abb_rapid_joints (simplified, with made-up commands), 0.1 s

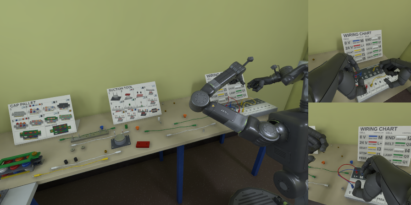R joints 136 51 -93 123 -92 55 -84, 471 -49 1030, 0 65 -76, 100 0 0, 11, tips 17 29 107, 17 66 108, 6 43 74, -10 40 66, -21 39 60. L joints 131 48 -76 115 94 -68 90, 470 51 1099, 1 -64 -77, -100 0 -1, 11, tips 17 -28 106, 17 -66 108, 7 -43 74, -10 -41 66, -22 -39 60. Torso joints 138. Base. Camera -375 810 1496, 88 -15 -46, -21 -98 -6
T_ROB_R: MoveAbsJ [136.3,51.0,-93.0,123.2,-92.5,54.7,-83.5], v10, fine, tool0;
T_ROB_R: g_MoveTo 11.3;
T_ROB_R: Set_thumb [17.3,28.5,106.7];
T_ROB_R: Set_index [17.3,66.1,108.0];
T_ROB_R: Set_middle [6.3,43.5,73.9];
T_ROB_R: Set_ring [-9.6,39.9,66.2];
T_ROB_R: Set_little [-21.1,39.1,59.7];
T_ROB_L: MoveAbsJ [131.3,48.3,-75.6,115.2,93.5,-67.9,90.0], v10, fine, tool0;
T_ROB_L: g_MoveTo 11.4;
T_ROB_L: Set_thumb [17.3,-28.1,106.2];
T_ROB_L: Set_index [17.4,-65.7,107.7];
T_ROB_L: Set_middle [6.5,-43.1,73.9];
T_ROB_L: Set_ring [-10.0,-40.6,65.7];
T_ROB_L: Set_little [-21.5,-38.8,59.7];
Set_torso [138.4];
Set_base [0.0,0.0,0.0];

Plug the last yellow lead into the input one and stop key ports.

T_ROB_R: MoveAbsJ [136.3,50.7,-93.0,123.1,-92.6,54.7,-83.3], v60, fine, tool0;
T_ROB_R: g_MoveTo 11.7;
T_ROB_R: Set_thumb [17.4,28.5,106.8];
T_ROB_R: Set_index [17.0,65.9,107.6];
T_ROB_R: Set_middle [6.3,43.5,74.1];
T_ROB_R: Set_ring [-10.4,39.7,66.3];
T_ROB_R: Set_little [-20.5,38.9,58.9];
T_ROB_L: MoveAbsJ [131.1,48.6,-75.5,115.3,93.6,-67.8,89.7], v60, fine, tool0;
T_ROB_L: g_MoveTo 11.6;
T_ROB_L: Set_thumb [17.5,-28.2,106.1];
T_ROB_L: Set_index [16.9,-65.6,107.7];
T_ROB_L: Set_middle [6.5,-43.3,73.2];
T_ROB_L: Set_ring [-10.4,-40.5,65.0];
T_ROB_L: Set_little [-21.3,-38.8,59.7];
Set_base [2.3,13.9,0.4];
